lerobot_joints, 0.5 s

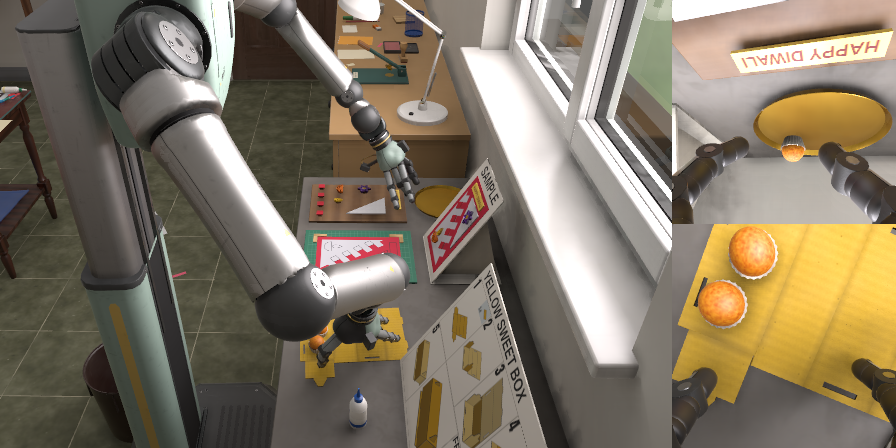R joints 38 39 -85 92 -54 -22 99, 335 -122 30, -14 26 -96, 88 48 0, 100, tips 0 -60 145, 23 103 129, 0 58 146, -23 103 129. L joints 39 65 -89 79 -4 -4 -14, 538 435 73, 57 -18 -80, 30 95 0, 51, tips 0 35 145, 23 -102 129, 0 -34 146, -23 -101 131. Torso joints 881. Base. Camera 294 -985 963, 2 81 -58, 100 -3 -1
{"right_j1.pos": 38.2, "right_j2.pos": 38.7, "right_j3.pos": -84.6, "right_j4.pos": 91.8, "right_j5.pos": -54.3, "right_j6.pos": -22.2, "right_j7.pos": 99.2, "right_grip.pos": 79, "right_thumb_x.pos": 0.0, "right_thumb_y.pos": -60.0, "right_thumb_z.pos": 145.4, "right_index_x.pos": 23.0, "right_index_y.pos": 102.7, "right_index_z.pos": 129.2, "right_middle_x.pos": 0.0, "right_middle_y.pos": 57.9, "right_middle_z.pos": 146.3, "right_ring_x.pos": -23.0, "right_ring_y.pos": 102.7, "right_ring_z.pos": 129.2, "left_j1.pos": 38.7, "left_j2.pos": 64.7, "left_j3.pos": -88.9, "left_j4.pos": 79.2, "left_j5.pos": -4.4, "left_j6.pos": -4.0, "left_j7.pos": -13.5, "left_grip.pos": 40, "left_thumb_x.pos": 0.0, "left_thumb_y.pos": 35.1, "left_thumb_z.pos": 144.5, "left_index_x.pos": 23.0, "left_index_y.pos": -102.5, "left_index_z.pos": 129.3, "left_middle_x.pos": 0.0, "left_middle_y.pos": -33.6, "left_middle_z.pos": 146.3, "left_ring_x.pos": -23.0, "left_ring_y.pos": -100.8, "left_ring_z.pos": 130.8, "t1.pos": 880.9, "forward.pos": 0.0, "left.pos": 0.0, "turn_left.pos": 0.0}

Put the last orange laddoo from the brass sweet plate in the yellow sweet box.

{"right_j1.pos": 38.1, "right_j2.pos": 38.8, "right_j3.pos": -84.6, "right_j4.pos": 91.9, "right_j5.pos": -54.3, "right_j6.pos": -22.3, "right_j7.pos": 99.2, "right_grip.pos": 79, "right_thumb_x.pos": 0.0, "right_thumb_y.pos": -59.7, "right_thumb_z.pos": 145.5, "right_index_x.pos": 23.0, "right_index_y.pos": 102.6, "right_index_z.pos": 129.3, "right_middle_x.pos": 0.0, "right_middle_y.pos": 58.0, "right_middle_z.pos": 146.2, "right_ring_x.pos": -23.0, "right_ring_y.pos": 102.6, "right_ring_z.pos": 129.3, "left_j1.pos": 44.4, "left_j2.pos": 52.9, "left_j3.pos": -86.4, "left_j4.pos": 61.2, "left_j5.pos": -11.0, "left_j6.pos": 2.8, "left_j7.pos": -15.2, "left_grip.pos": 41, "left_thumb_x.pos": 0.0, "left_thumb_y.pos": 35.5, "left_thumb_z.pos": 144.6, "left_index_x.pos": 23.0, "left_index_y.pos": -101.9, "left_index_z.pos": 129.7, "left_middle_x.pos": 0.0, "left_middle_y.pos": -33.6, "left_middle_z.pos": 146.3, "left_ring_x.pos": -23.0, "left_ring_y.pos": -102.4, "left_ring_z.pos": 129.3, "t1.pos": 880.9, "forward.pos": 0.1, "left.pos": -0.1, "turn_left.pos": 0.0}
